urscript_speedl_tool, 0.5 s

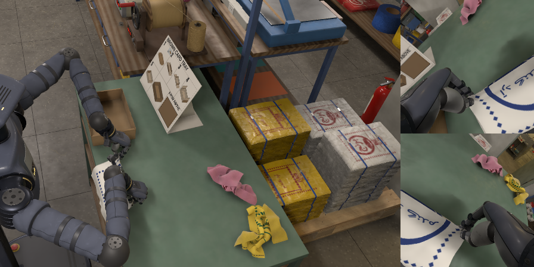R -113 1368 936, -15 99 -4, 91 15 38, 0, tips 15 36 125, 26 47 125, 8 50 125, -10 43 56, -22 42 51. L -197 1366 1155, -14 99 -8, -93 -16 -33, 0, tips 14 -36 125, 20 -50 126, 2 -47 125, -10 -43 56, -22 -42 51. Base. Camera 2270, 8 72 69, 99 -11 0

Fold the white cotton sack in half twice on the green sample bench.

speedl(in_tool([-0.004, 0.156, 0.027, -0.40, -0.02, -0.01]), a=5) # right
rq_move(255) # right
set_thumb([0.000, 0.000, 0.000]) # right
set_index([0.000, 0.000, 0.000]) # right
set_middle([0.000, 0.000, 0.000]) # right
set_ring([0.000, 0.000, 0.000]) # right
set_little([0.000, 0.000, 0.000]) # right
speedl(in_tool([-0.006, -0.157, 0.027, 0.40, -0.02, 0.02]), a=5) # left
rq_move(254) # left
set_thumb([0.000, 0.000, 0.000]) # left
set_index([0.000, 0.000, 0.000]) # left
set_middle([0.000, 0.000, 0.000]) # left
set_ring([0.000, 0.000, 0.000]) # left
set_little([0.000, 0.000, 0.000]) # left
set_base([0.000, 0.000, 0.000])
